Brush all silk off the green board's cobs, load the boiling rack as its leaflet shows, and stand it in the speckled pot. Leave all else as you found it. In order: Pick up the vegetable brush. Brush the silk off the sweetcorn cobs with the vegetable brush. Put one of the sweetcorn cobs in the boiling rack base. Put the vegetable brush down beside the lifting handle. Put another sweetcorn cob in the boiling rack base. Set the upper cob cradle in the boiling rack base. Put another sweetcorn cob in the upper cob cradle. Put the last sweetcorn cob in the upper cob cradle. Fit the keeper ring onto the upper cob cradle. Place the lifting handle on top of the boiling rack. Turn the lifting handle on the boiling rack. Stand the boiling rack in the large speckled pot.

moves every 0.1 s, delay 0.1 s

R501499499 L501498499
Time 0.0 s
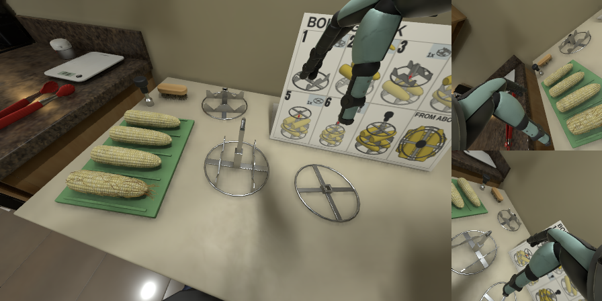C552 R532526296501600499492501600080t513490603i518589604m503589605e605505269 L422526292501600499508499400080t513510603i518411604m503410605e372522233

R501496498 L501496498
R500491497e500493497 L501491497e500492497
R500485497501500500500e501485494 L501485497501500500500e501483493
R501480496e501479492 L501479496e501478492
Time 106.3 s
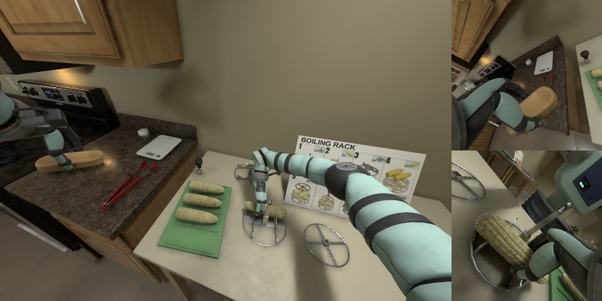C537 R533638338496599487481487403035t517514604i512563605m502562605e573570312 L416556316500600499542499409037t512487604i517438605m503437605e372525243

Rt496489500i503510501m501508501
Rt496493500i503505500
R500496499t498500501i502500500m501501500 L501500501
R501485500i503498500 L500507510500501500500
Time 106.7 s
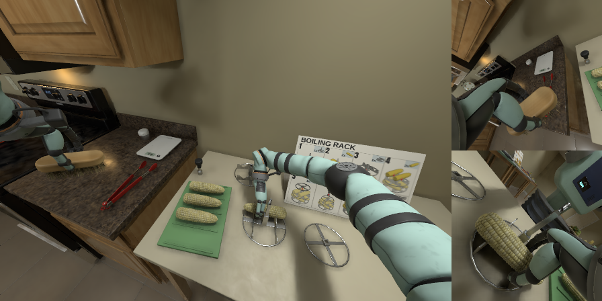C537 R534638338496599487481487403055t514504604i514573605m503571605e573570312 L416556316500600499542499409037t512487604i517438605m503437605e372525243

R501471501t500503500i503499500 L500515520500502500500
R501457502 L500523529500503500500
R502448501 L500529536500504500500
R502445500500499500500 L499531540500504501500
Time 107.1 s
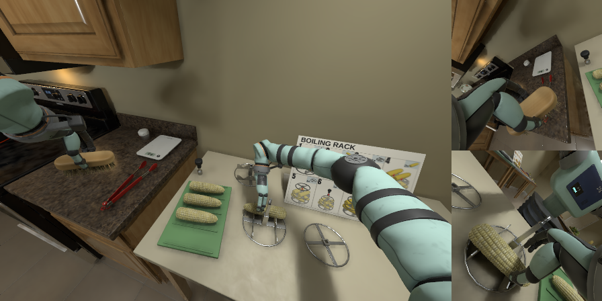C537 R534626339496599488481487403052t513506604i517571605m503571605e575562313 L416563325501600499539498408037t512487604i517438605m503437605e373527249

R502448499500497500500 L498530541500504501500
R504454498499491500500 L498531542501504500500
R505462498499485501500 L498532542502504500500
R507471497500478502500 L498532541501503501500
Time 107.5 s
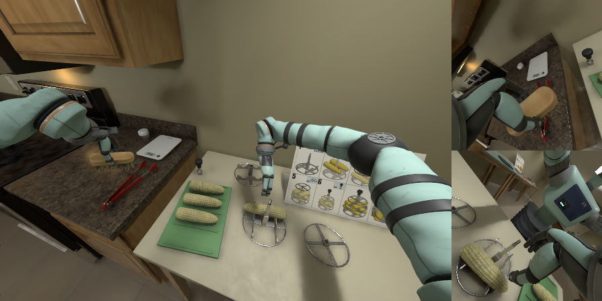C537 R535604339497599488488488402052t513507604i518572605m503571605e578548312 L415577343500600497534497406037t512487604i517438605m503437605e376533263

R509477495500472502500 L498531541501503501500
R511480494500469501500 L498530541502504500500
R512481494500467501500 L497531541502504500500
R513481493500467502500 L497531540501504501500
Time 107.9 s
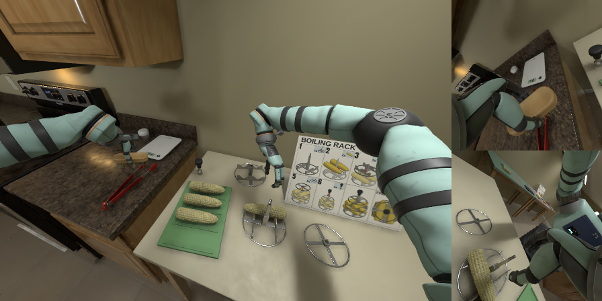C537 R539593338499599488527488404052t513507604i518572605m503571605e573534311 L414592362499600497529497404037t512487604i517438605m503437605e382542275

R513482493500467502500 L498529538501504501500
R513483493501467501500 L500524532501503501500
R513483493501467501500 L501518524502502501500
R513482493500467502500e507479487 L501509513
